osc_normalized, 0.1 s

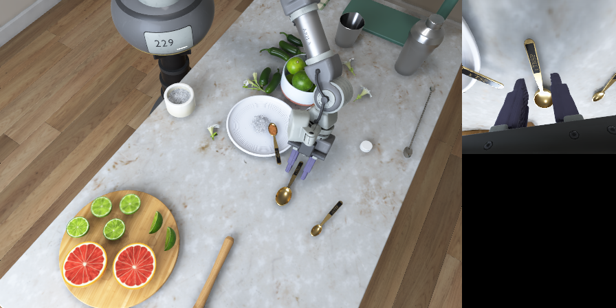R 660 259 37, 33 -30 -89, 67 74 0, 32. Camera 997 1 839, -46 11 -88, 22 98 1

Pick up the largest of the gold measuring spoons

[0.002, 0.001, -0.021, 0.000, 0.000, 0.000, 0.32]
